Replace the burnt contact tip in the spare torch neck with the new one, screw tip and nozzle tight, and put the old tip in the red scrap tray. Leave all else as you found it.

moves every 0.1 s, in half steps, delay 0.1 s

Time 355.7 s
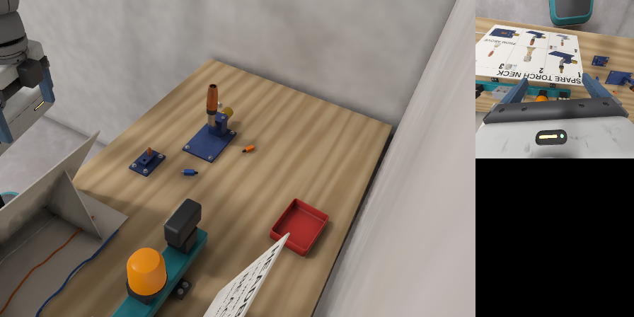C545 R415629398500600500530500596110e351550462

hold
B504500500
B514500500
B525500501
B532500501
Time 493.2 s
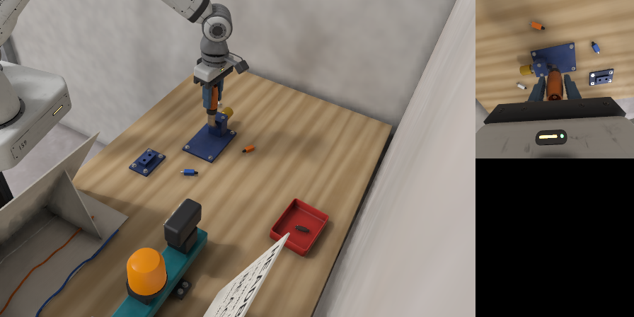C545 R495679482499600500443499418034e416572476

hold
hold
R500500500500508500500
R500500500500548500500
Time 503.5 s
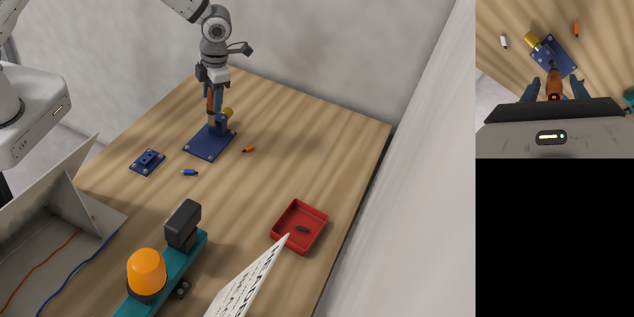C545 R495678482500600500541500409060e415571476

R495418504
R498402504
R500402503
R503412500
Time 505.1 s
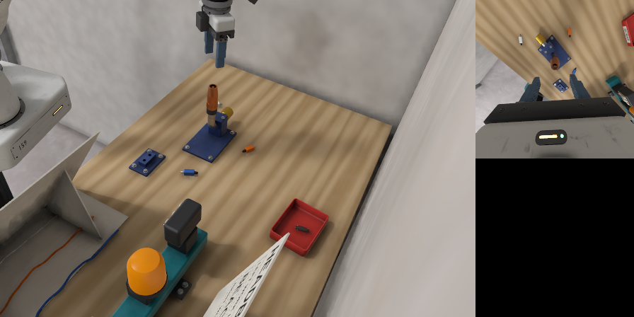C545 R495645483500600500541500409060e405564476

hold
hold
hold
hold
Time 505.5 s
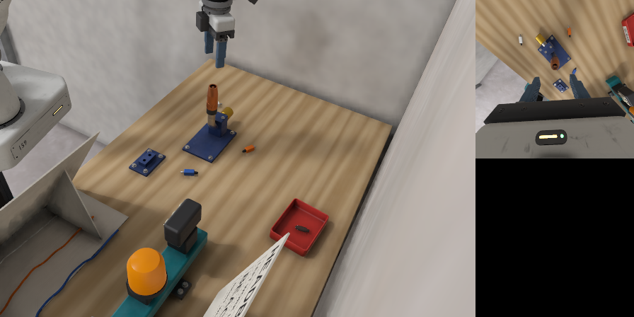C545 R495645483500600500541500409060e405564476

done
